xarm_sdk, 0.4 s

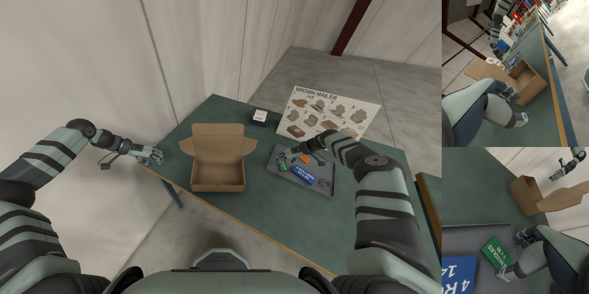R 570 -339 914, 16 0 -99, -1 100 -1, 64, tips 13 2 105, 18 78 106, 3 78 106, -11 78 102. L 482 286 1026, 1 -21 -98, -9 97 -21, 30, tips 13 -18 104, 18 -61 105, 4 -60 105, -11 -61 102. Base. Head 0 50. Camera 131 0 1558, 64 0 -77, 0 -100 0
right.set_servo_cartesian([570.1, -339.3, 914.4, -179.6, 9.5, -179.3])
right.set_gripper_position(670)
right.move_thumb(12.7, 1.8, 104.8)
right.move_index(17.8, 78.1, 105.8)
right.move_middle(3.5, 77.9, 105.8)
right.move_ring(-10.7, 78.1, 101.8)
left.set_servo_cartesian([481.7, 286.4, 1025.8, -168.1, -0.7, -174.6])
left.set_gripper_position(319)
left.move_thumb(12.8, -17.9, 104.2)
left.move_index(17.5, -61.0, 105.2)
left.move_middle(3.8, -60.5, 105.3)
left.move_ring(-10.9, -61.4, 101.6)
base.move(0.0, 0.0, 0.0)
head.move(0.1, 50.0)

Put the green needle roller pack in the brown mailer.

right.set_servo_cartesian([577.4, -339.0, 879.4, -179.6, 9.5, -179.3])
right.set_gripper_position(662)
right.move_thumb(12.8, 1.2, 104.7)
right.move_index(17.8, 76.5, 105.8)
right.move_middle(3.5, 77.3, 105.5)
right.move_ring(-10.6, 78.5, 101.8)
left.set_servo_cartesian([483.0, 286.5, 1024.8, -168.1, -0.8, -174.6])
left.set_gripper_position(323)
left.move_thumb(12.9, -18.0, 104.2)
left.move_index(17.5, -61.1, 105.6)
left.move_middle(3.8, -61.1, 105.9)
left.move_ring(-11.0, -61.8, 101.7)
base.move(0.0, 0.1, 0.0)
head.move(0.0, 49.9)
